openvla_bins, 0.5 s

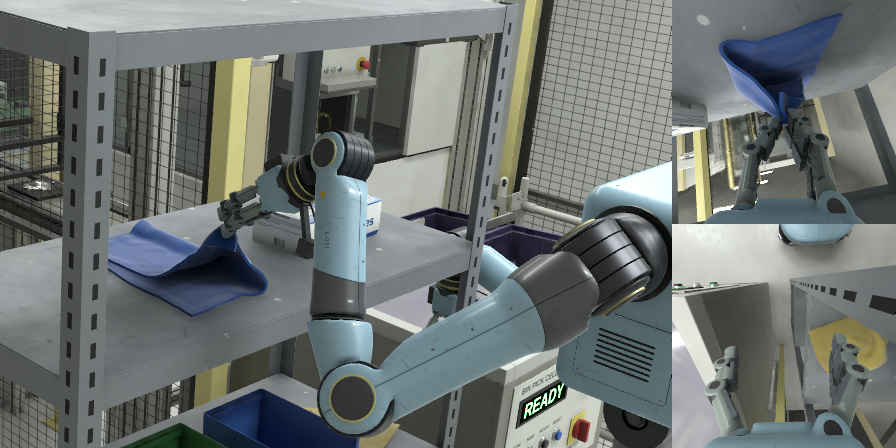R 212 260 2192, -10 95 31, -64 18 -75, 104. L -155 -2 1627, -71 37 60, -66 -8 -74, 4. Camera 2004, 10 -95 -31

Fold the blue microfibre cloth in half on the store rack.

128 128 128 128 128 128 255 123 170 115 101 120 136 0
